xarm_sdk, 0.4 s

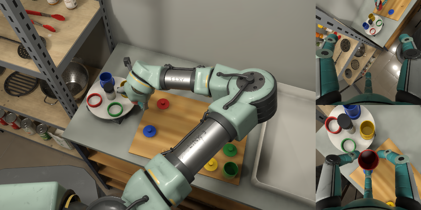R 492 -239 997, 38 17 -91, -4 -98 -20, 45, tips 0 -31 146, 27 16 146, -27 15 146. L 373 134 1263, 46 -50 -73, -80 -60 -8, 142, tips 0 82 147, 71 -41 147, -71 -41 147. Base. Camera -30 -308 1784, 52 0 -86, -5 -100 -3
right.set_servo_cartesian([492.1, -238.6, 997.0, -167.6, -21.5, -6.9])
right.set_gripper_position(272)
right.move_thumb(0.0, -30.6, 145.7)
right.move_index(26.9, 15.7, 146.1)
right.move_middle(-26.5, 14.9, 146.0)
left.set_servo_cartesian([372.9, 134.4, 1262.7, -173.6, -42.5, -57.2])
left.set_gripper_position(850)
left.move_thumb(0.0, 82.0, 146.6)
left.move_index(71.1, -41.0, 146.5)
left.move_middle(-71.1, -41.1, 146.5)
base.move(0.0, 0.0, 0.0)

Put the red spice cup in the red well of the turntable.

right.set_servo_cartesian([522.4, -131.3, 1025.7, -168.3, -19.8, 0.8])
right.set_gripper_position(184)
right.move_thumb(0.0, -24.3, 143.8)
right.move_index(18.4, 10.9, 143.0)
right.move_middle(-19.1, 10.7, 143.1)
left.set_servo_cartesian([373.2, 134.9, 1262.7, -173.6, -42.6, -57.3])
base.move(0.1, 0.1, 0.0)
